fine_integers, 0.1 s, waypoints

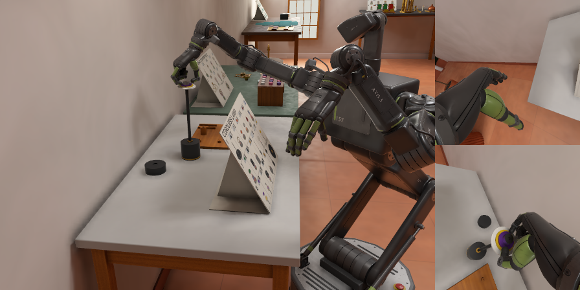R 495 -460 299, -1 0 -100, 99 -10 -1, 21, tips 18 22 106, 17 73 107, 7 44 70, -10 42 61, -22 39 55. L 549 214 297, 0 0 -100, -100 0 0, 96, tips 15 12 123, 21 -106 124, 4 -106 125, -13 -107 122, -28 -104 102. Base. Camera 1267 873 708, -51 -76 -40, -82 57 -3
49546,-46047,29871,-23260,-20980,71,2085,1752,2243,10599,1655,7279,10734,655,4377,7021,-1015,4173,6063,-2180,3941,5507,54875,21446,29681,22217,-22209,-22,9600,1504,1197,12309,2111,-10565,12424,395,-10618,12530,-1255,-10690,12154,-2814,-10439,10221,0,0,0

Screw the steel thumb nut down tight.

49900,-46056,29944,-15424,-27303,-2,2019,1741,2249,10584,1611,7199,10788,656,4396,7357,-1010,4122,6423,-2162,3994,5765,54905,21454,29667,22212,-22207,-9,9600,1502,1196,12309,2112,-10565,12424,395,-10618,12530,-1256,-10691,12154,-2815,-10439,10221,-15,-47,6
